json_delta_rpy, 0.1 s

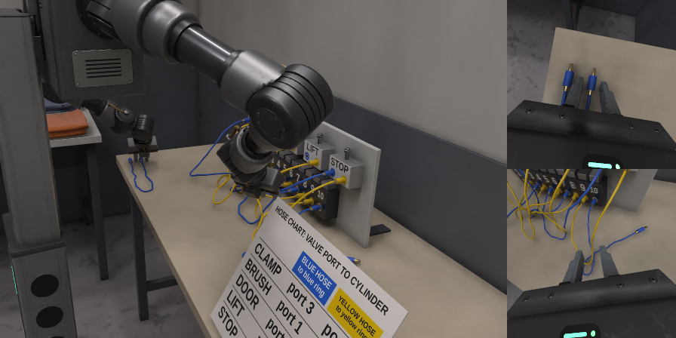R 400 -265 194, 61 35 -71, 50 -87 0, 30. L 338 568 16, 11 61 -79, 98 -18 0, 30. Base. Camera -190 -1161 687, 48 80 -37, 86 -51 3

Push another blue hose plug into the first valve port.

{"left": {"grip": 0.00}}
